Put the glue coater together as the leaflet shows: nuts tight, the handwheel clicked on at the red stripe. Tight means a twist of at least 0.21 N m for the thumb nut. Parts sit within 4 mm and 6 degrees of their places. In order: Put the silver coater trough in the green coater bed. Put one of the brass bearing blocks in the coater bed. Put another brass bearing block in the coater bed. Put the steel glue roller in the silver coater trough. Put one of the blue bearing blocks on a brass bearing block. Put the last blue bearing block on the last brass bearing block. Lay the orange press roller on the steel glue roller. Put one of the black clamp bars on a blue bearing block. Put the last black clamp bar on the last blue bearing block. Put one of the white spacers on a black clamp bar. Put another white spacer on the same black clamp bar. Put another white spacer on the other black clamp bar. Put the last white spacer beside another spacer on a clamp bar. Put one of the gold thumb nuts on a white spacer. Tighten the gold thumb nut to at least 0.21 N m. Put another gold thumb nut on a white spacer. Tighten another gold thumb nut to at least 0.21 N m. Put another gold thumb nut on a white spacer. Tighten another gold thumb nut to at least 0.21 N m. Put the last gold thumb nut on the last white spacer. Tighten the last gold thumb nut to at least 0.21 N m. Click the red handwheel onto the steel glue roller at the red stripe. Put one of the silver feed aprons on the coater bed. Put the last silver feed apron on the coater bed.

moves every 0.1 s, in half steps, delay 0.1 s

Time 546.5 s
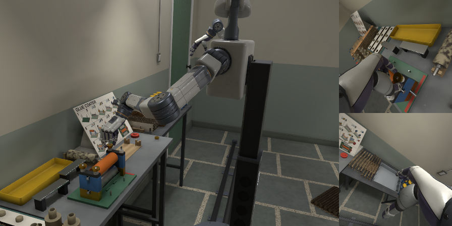C517 R551541730500600500408500540096t515488623i521606624m504606625r487607622l472604602e622557735 L436629549500600500574500567013t514472624i515432625m506456570r490458562l478460557e499568497

Lt498486497i502515497
Li503515496
Lt497486496i503515496
Lt497485496i504515495
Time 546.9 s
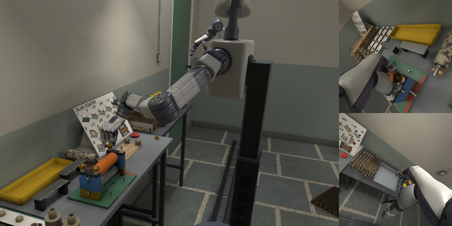C517 R551541730500600500408500540096t515488623i521606624m504606625r487607622l472604602e622557735 L436629550500600500574500567012t512471625i517434626m506456570r490458562l478460557e499568497

Lt497484496i504515495
Lt498483497i505516496
Lt499482497i503516496
Lt501482498i501516496
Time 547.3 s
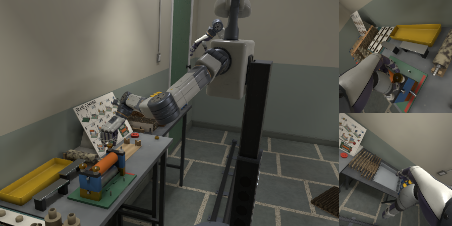C517 R551541730500600500408500540096t515488623i521606624m504606625r487607622l472604602e622557735 L436629550500600500574500567008t504469624i526436626m506456570r490458562l478460557e499568497

Lt503483498i498516496
Lt497498500i503502500
Lt495501500i504499500
L500502500t497503500i503498500
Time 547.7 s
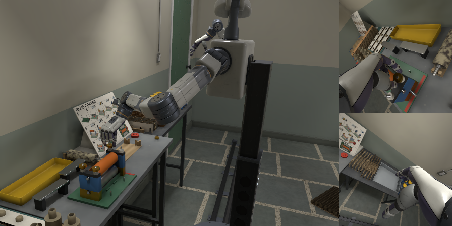C517 R551541730500600500408500540096t515488623i521606624m504606625r487607622l472604602e622557735 L436629550500600500574500567004t499466625i531438626m506456570r490458562l478460557e499568497

Lt502505500i497495500
Lt510508500i491493500
Lt515508499i486493499
Lt514504499i488497499
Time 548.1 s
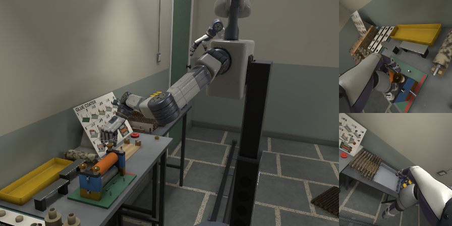C517 R551541730500600500408500540096t515488623i521606624m504606625r487607622l472604602e622557735 L436629549500600500574500567015t507473625i523431626m506456570r490458562l478460557e499568497

Lt508498499i493503499
Lt504490498i498510498
Lt502485497i501515497
Lt498486497i502515497
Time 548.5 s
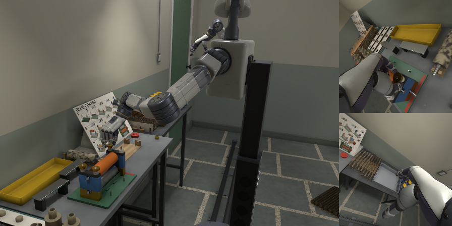C517 R551541730500600500408500540096t515488623i521606624m504606625r487607622l472604602e622557735 L436630550500600500574500567012t515472624i516433625m506456570r490458562l478460557e499568497

Lt498486497
Lt497486497i503515496
Lt497485497i504515496
Lt497484497i505516496
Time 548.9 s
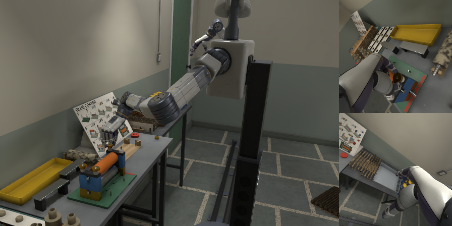C517 R551541730500600500408500540096t515488623i521606624m504606625r487607622l472604602e622557735 L436629550500600500574500567011t512471624i518433626m506456570r490458562l478460557e499568497

Lt497483497i504516496
Lt498482497i502517496
Lt500482497i500517495
hold
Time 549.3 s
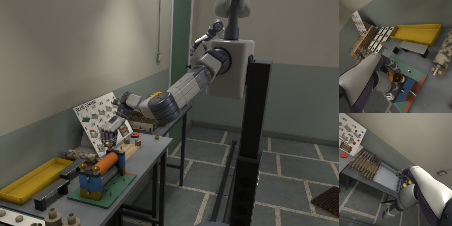C517 R551541730500600500408500540096t515488623i521606624m504606625r487607622l472604602e622557735 L436629550500600500574500567006t503467625i526437626m506456570r490458562l478460557e499568497

Lt497497500i503503500
Lt496500500i504500500
Lt496502500i504499500
Lt500504499i500497499
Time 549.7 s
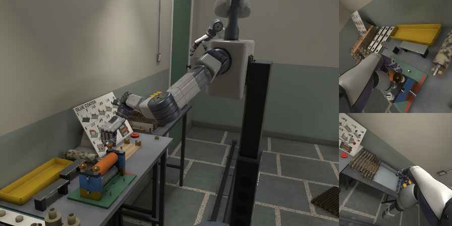C517 R551541730500600500408500540096t515488623i521606624m504606625r487607622l472604602e622557735 L436629550500600500574500567005t498467625i531438626m506456570r490458562l478460557e499568497

Lt507507500i494494500
Lt513508500i487492500
Lt515507500i486494500
Lt510501499i490500499
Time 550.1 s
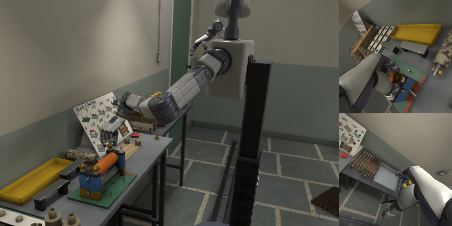C517 R551541730500600500408500540096t515488623i521606624m504606625r487607622l472604602e622557735 L436630550500600500574500567017t510474625i519430626m506456570r490458562l478460557e499568497

Lt505493498i496508498
Lt502486497i500514497
Lt502485497i502515497
L500500500t499486497i503515497
Lt498486497
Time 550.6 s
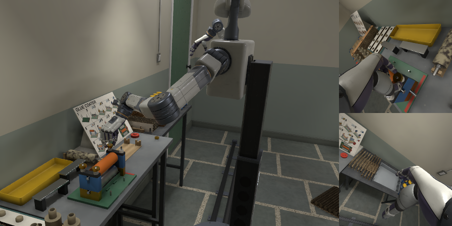C517 R551541730500600500408500540096t515488623i521606624m504606625r487607622l472604602e622557735 L436629550500600500574500567012t514471624i515433625m506456570r490458562l478460557e499568496

Lt497486497i504515496
Lt497485497i504515496
Lt497484497i504516496
Lt498483497i503516496
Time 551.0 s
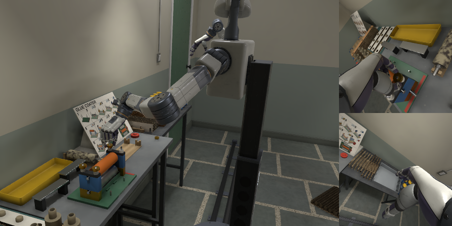C517 R551541730500600500408500540096t515488623i521606624m504606625r487607622l472604602e622557735 L436629550500600500574500567011t509471624i520434626m506456570r490458562l478460557e499568497

Lt499482497i502517496
Lt501482497i501517495
hold
Lt496499500i503502499
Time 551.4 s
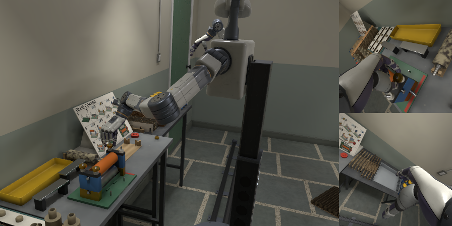C517 R551541730500600500408500540096t515488623i521606624m504606625r487607622l472604602e622557735 L436629550500600500574500567004t501466624i528438626m506456570r490458562l478460557e499568497

Lt496502500i504499500
Lt498504500i502497500
Lt504506500i497494500
Lt511508500i490492500
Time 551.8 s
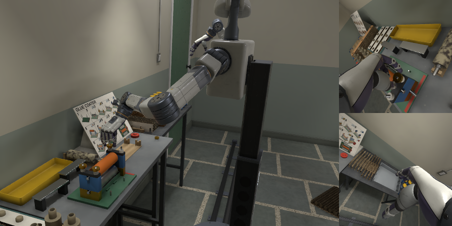C517 R551541730500600500408500540096t515488623i521606624m504606625r487607622l472604602e622557734 L436630549500600500574500567006t498468624i532437625m506456570r490458562l478460557e499568497

Lt515507500i485493500
Lt513503500i488498500
Lt507496499i493505499
Lt503488498i499512498
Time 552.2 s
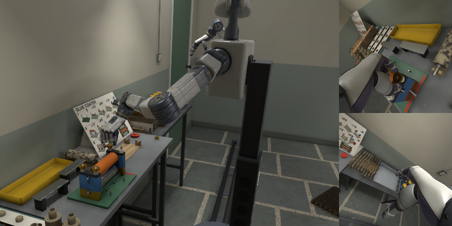C517 R551541730500600500408500540096t515488623i521606624m504606625r487607622l472604602e622557735 L436630550500600500574500567017t514474624i516430625m506456570r490458562l478460557e499568497

Lt501485497i501515497
Lt498486497i502515497
Li503515496
Lt498486496i504515496
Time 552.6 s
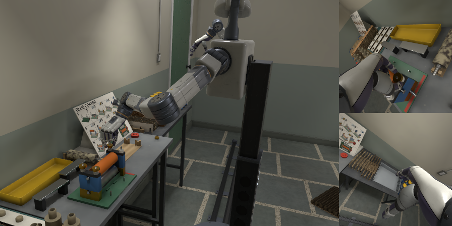C517 R551541730500600500408500540096t515488623i521606624m504606625r487607622l472604602e622557735 L436629550500600500574500567012t514471624i515433626m506456570r490458562l478460557e499568497

Lt497485497i504515496
Lt497484497i505516496
Lt497483497
Lt499482497i503517496
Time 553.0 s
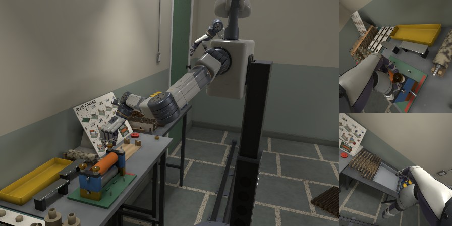C517 R551541730500600500408500540096t515488623i521606624m504606625r487607622l472604602e622557735 L436629550500600500574500567010t508471625i522434626m506456570r490458562l478460557e499568497

Lt500482497i500517495
Lt502482497i499517495
Lt497497499i503503499
Lt496500500i504500500
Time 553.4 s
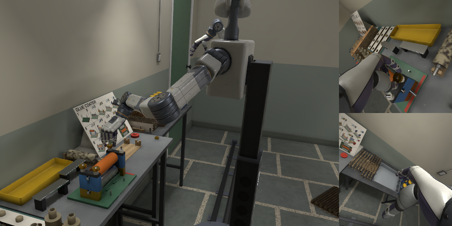C517 R551541730500600500408500540096t515488623i521606624m504606625r487607622l472604602e622557735 L436629550500600500574500567004t501466624i529438626m506456570r490458562l478460557e499568497

Lt497502500i503498500
Lt501504500i499496500
Lt508507500i492493500
Lt514508500i486493500
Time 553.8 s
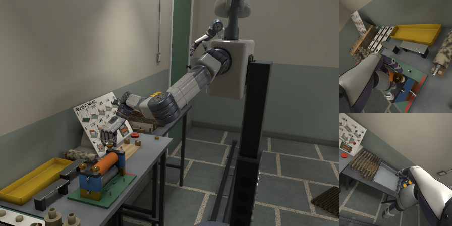C517 R551541730500600500408500540096t515488623i521606624m504606625r487607622l472604602e622557734 L436630549500600500574500567008t499469624i530436626m506456570r490458562l478460557e499568497

Lt514506500i486495500
Lt509500499i491501499
Lt504491498i497509498
Lt502485497i501515497
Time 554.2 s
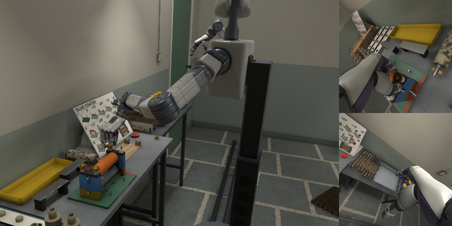C517 R551541730500600500408500540096t515488623i521606624m504606625r487607622l472604602e622557735 L436630549500600500574500567016t514474624i515431625m506456570r490458562l478460557e499568497

Lt499485497i503516497
hold
Lt498486497i503515496
Lt497485497i503515496
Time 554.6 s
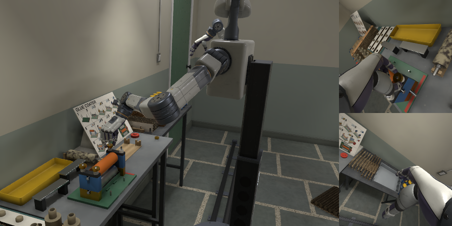C517 R551541730500600500408500540096t515488623i521606624m504606625r487607622l472604602e622557735 L436629549500600500574500567012t513472624i516433626m506456570r490458562l478460557e499568497

Lt497484497i504516496
L500502500t497483496i504516495
Lt498482496i503517495
Lt500482497i502517495
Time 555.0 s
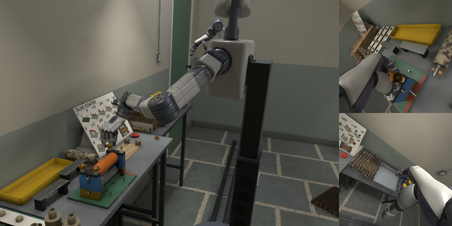C517 R551541730500600500408500540096t515488623i521606624m504606625r487607622l472604602e622557735 L436629550500600500574500567010t506470624i523434626m506456570r490458562l478460557e499568497

Lt502482498i500517496
Lt497496500i503504500
Lt496500500i503501500
Lt496502500i504499500
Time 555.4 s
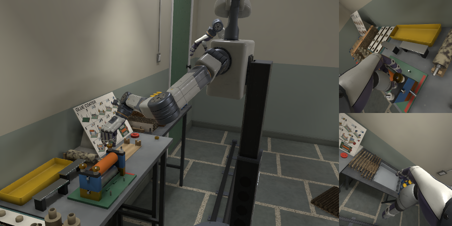C517 R551541730500600500408500540096t515488623i521606624m504606625r487607622l472604602e622557735 L436629549500600500574500567004t500466624i529438626m506456570r490458562l478460557e499568497

Lt499503500i501497499
Lt506506500i495494500
Lt512508500i488492500
Lt515507500i485494500
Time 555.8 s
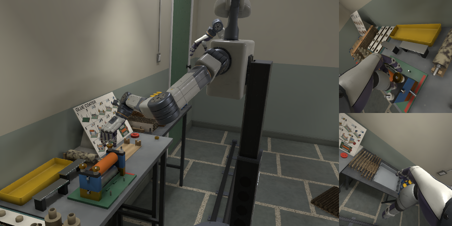C517 R551541730500600500408500540096t515488623i521606624m504606625r487607622l472604602e622557735 L436630549500600500574500567010t501470625i528434626m506456570r490458562l478460557e499568497

Lt511502499i489499499
Lt506495499i495506499
Lt503487498i500513498
Lt502485497i502515497
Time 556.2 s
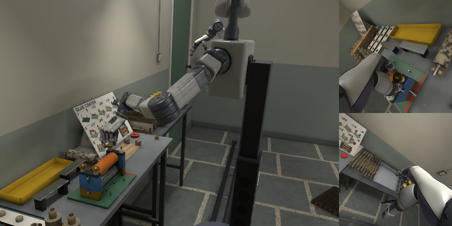C517 R551541730500600500408500540096t515488623i521606624m504606625r487607622l472604602e622557735 L436630549500600500574500567014t514473624i515432625m506456570r490458562l478460557e499568497

Lt499486497i503515497
Lt498486496
Li503515496
Lt497485496i503515495
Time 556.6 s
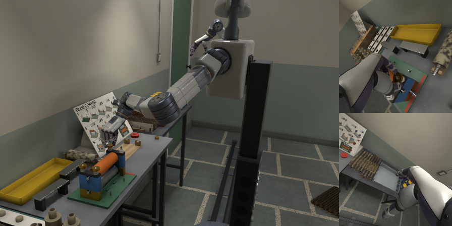C517 R551541730500600500408500540096t515488623i521606624m504606625r487607622l472604602e622557735 L436630549500600500574500567012t513471624i517433626m506456570r490458562l478460557e499568497

Lt497484497i504516496
Lt497483497i504516496
Lt499482497i503516496
Lt501482497i501516495
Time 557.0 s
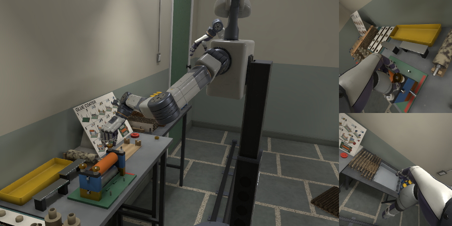C517 R551541730500600500408500540096t515488623i521606624m504606625r487607622l472604602e622557735 L436630550500600500574500567009t505469625i524435626m506456570r490458562l478460557e499568497

Lt503483497i499516495
Lt496498500i503502500
Lt495501500i504499500
Lt497503500i503498500
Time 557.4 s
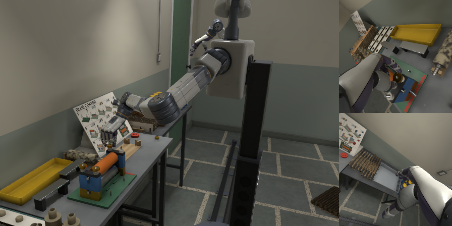C517 R551541730500600500408500540096t515488623i521606624m504606625r487607622l472604602e622557735 L436630550500600500574500567004t499466624i530438626m506456570r490458562l478460557e499568497

Lt503505500i498495500
Lt510508500i491493500
Lt515508500i486493500
Lt513504500i487497500
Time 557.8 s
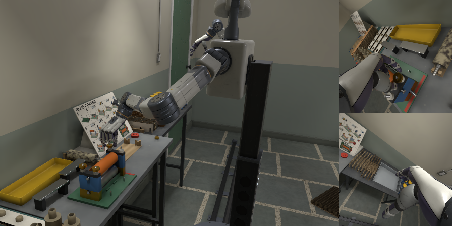C517 R551541730500600500408500540096t515488623i521606624m504606625r487607622l472604602e622557735 L436630549500600500574500567013t504472625i525432626m506456570r490458562l478460557e499568497

Lt508498499i492503499
Lt504490498i498511498
Lt502485497i501515497
Lt498486497i502515497
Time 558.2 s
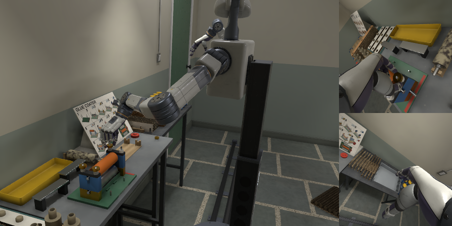C517 R551541730500600500408500540096t515488623i521606624m504606625r487607622l472604602e622557735 L436630549500600500574500567013t515472624i515433625m506456570r490458562l478460557e499568497

Lt498486497i503514496
Lt498486497i504515496
Lt497485497i504515496
Lt497484497i504515496
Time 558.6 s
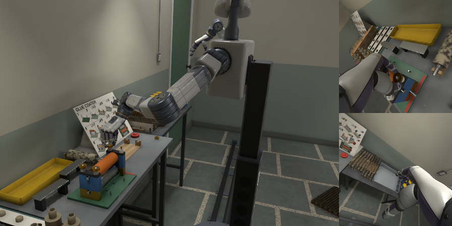C517 R551541730500600500408500540096t515488623i521606624m504606625r487607622l472604602e622557735 L436630549500600500574500567012t512471624i518434626m506456570r490458562l478460557e499568497

Lt498483497i504516496
Lt499482497i503517496
hold
Lt502483497i498516495
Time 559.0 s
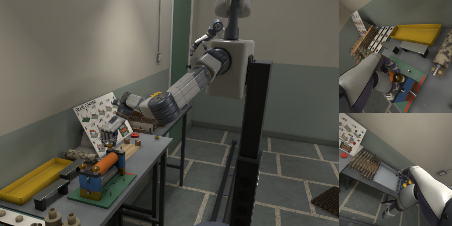C517 R551541730500600500408500540096t515488623i521606624m504606625r487607622l472604602e622557735 L436630550500600500574500567007t504468625i526436626m506456570r490458562l478460557e499568497

Lt497497499i502503499
Lt496499499i504501499
Lt496501500i504499499
Lt500503500i500497500
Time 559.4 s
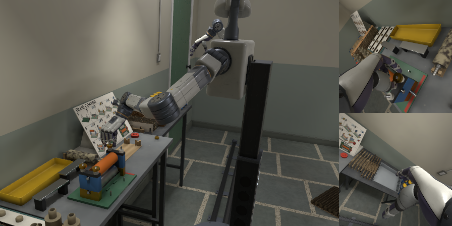C517 R551541730500600500408500540096t515488623i521606624m504606625r487607622l472604602e622557735 L436630550500600500574500567005t499467624i531438625m506456570r490458562l478460557e499568497

Lt507507500i494493500
Lt513508500i487492500
Lt515507500i486494500
Lt510501500i490500500
